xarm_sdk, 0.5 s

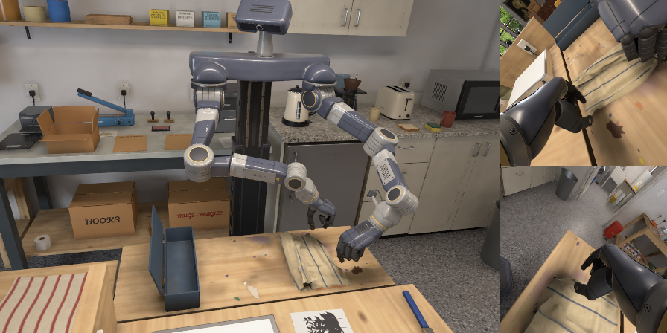R 414 133 73, 0 0 -100, 1 100 0, 17, tips 15 24 124, 15 69 125, 6 43 74, -10 40 66, -22 39 59. L 586 160 73, 0 0 -100, 1 100 0, 17, tips 15 -24 125, 15 -69 125, 6 -44 74, -10 -40 66, -21 -39 59. Base. Camera 1336 -342 777, -87 21 -44, 21 98 5
right.set_servo_cartesian([413.9, 133.4, 73.3, -179.9, 0.0, 179.4])
right.set_gripper_position(151)
right.move_thumb(14.8, 24.2, 124.0)
right.move_index(15.4, 69.2, 125.1)
right.move_middle(6.2, 43.3, 73.9)
right.move_ring(-9.9, 40.1, 65.8)
right.move_little(-21.6, 39.1, 59.3)
left.set_servo_cartesian([585.9, 160.4, 73.4, -179.9, -0.1, 179.4])
left.set_gripper_position(150)
left.move_thumb(14.8, -24.4, 124.5)
left.move_index(15.4, -69.1, 125.3)
left.move_middle(6.2, -43.6, 74.3)
left.move_ring(-9.7, -40.0, 65.7)
left.move_little(-20.7, -39.2, 59.3)
base.move(0.0, 0.0, 0.0)

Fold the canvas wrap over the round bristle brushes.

right.set_servo_cartesian([418.5, 135.1, 40.6, -179.9, 0.0, 179.4])
right.set_gripper_position(154)
right.move_thumb(14.4, 24.4, 124.8)
right.move_index(14.7, 69.1, 125.9)
right.move_middle(6.2, 43.5, 73.3)
right.move_ring(-9.9, 40.3, 65.8)
right.move_little(-21.4, 39.2, 59.6)
left.set_servo_cartesian([581.3, 150.2, 41.8, -179.9, -0.1, 179.4])
left.set_gripper_position(147)
left.move_thumb(15.0, -24.5, 124.9)
left.move_index(14.5, -69.0, 125.7)
left.move_middle(6.1, -43.0, 73.9)
left.move_ring(-9.8, -40.1, 65.7)
left.move_little(-20.4, -39.1, 59.3)
base.move(0.0, 0.1, 0.0)
